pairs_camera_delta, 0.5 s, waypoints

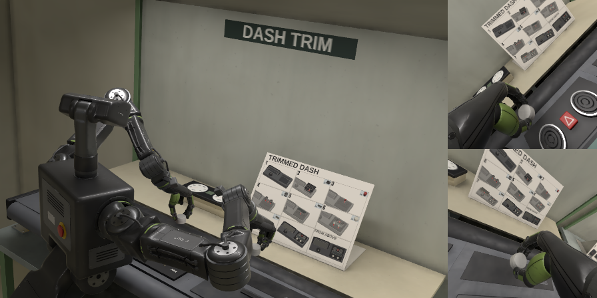R 93 292 1549, -8 92 37, 80 -16 58, 27, tips 15 26 124, 24 68 125, 6 68 125, -10 42 56, -22 42 51. L -147 227 1774, -3 95 31, -78 17 -60, 27, tips 15 -25 124, 24 -67 125, 7 -67 125, -10 -43 56, -22 -42 51. Base. Camera 887, 8 -94 -33

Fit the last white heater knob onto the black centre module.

R: position x=-1 y=+2 z=-5 rotation rx=+0.0 ry=-1.2 rz=-0.3 grip=-15 thumb thumb_x=+3 thumb_y=+29 thumb_z=-10 index index_x=-3 index_y=-16 index_z=-5 middle middle_x=+0 middle_y=-14 middle_z=-5 ring ring_x=+0 ring_y=+0 ring_z=+0 little little_x=+0 little_y=+0 little_z=+0 | L: position x=+0 y=+0 z=+1 rotation rx=-0.1 ry=+0.0 rz=+0.0 grip=-15 thumb thumb_x=+3 thumb_y=-28 thumb_z=-9 index index_x=-2 index_y=+15 index_z=-5 middle middle_x=-1 middle_y=+12 middle_z=-5 ring ring_x=+0 ring_y=+0 ring_z=+0 little little_x=+0 little_y=+0 little_z=+0 | base forward=+0 left=+0 turn_left=+0.0
